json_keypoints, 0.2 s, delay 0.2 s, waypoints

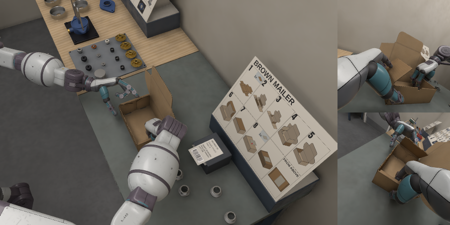R 745 -135 27, 1 -5 -100, 0 100 -5, 3, tips 22 46 152, 31 69 152, 6 69 153. L 698 74 81, 27 -86 -43, -92 -9 -39, 67, tips 21 2 153, 22 -117 155, 8 -54 93. Base. Camera 488 -785 1201, 26 53 -81, 90 -44 0
{"right": {"points": [743.7, -129.5, 146.6, 745.5, -146.7, 27.3, 745.4, -123.8, 26.2], "thumb": [22.2, 45.9, 151.9], "index": [30.8, 69.2, 152.1], "middle": [5.5, 69.2, 152.5]}, "left": {"points": [665.2, 177.5, 132.8, 657.6, 70.5, 63.6, 737.6, 78.4, 97.7], "thumb": [21.1, 2.1, 153.5], "index": [22.2, -116.9, 154.6], "middle": [8.3, -54.4, 93.4]}, "base": [0.0, 0.0, 0.000]}

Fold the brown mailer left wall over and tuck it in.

{"right": {"points": [744.2, -129.2, 130.7, 745.3, -145.8, 11.5, 745.3, -125.8, 10.4], "thumb": [25.3, 74.7, 139.7], "index": [28.8, 53.5, 146.3], "middle": [6.8, 61.4, 149.4]}, "left": {"points": [691.2, 171.5, 125.7, 661.8, 65.7, 60.4, 746.0, 63.5, 84.9], "thumb": [22.0, 1.6, 153.2], "index": [21.7, -115.7, 155.2], "middle": [8.3, -54.6, 92.8]}, "base": [0.3, -0.5, 0.000]}
